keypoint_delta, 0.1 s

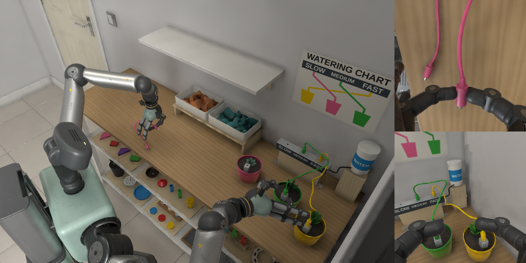R 259 822 592, 88 19 43, 44 0 -90, 36, tips 0 -28 129, 23 103 129, 0 26 131, -23 102 129. L -240 1013 1135, -2 100 6, 77 -2 64, 8, tips 0 15 128, 23 -80 144, 0 -10 130, -23 -78 145. Base. Camera 1107, -2 68 74, 100 3 0

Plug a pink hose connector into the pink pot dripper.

R496505509497498505502498498t500499500i500500500m500500500r500500500 L510484486495499501504499516t500490494i500503501m500516490r500501500 B500500500
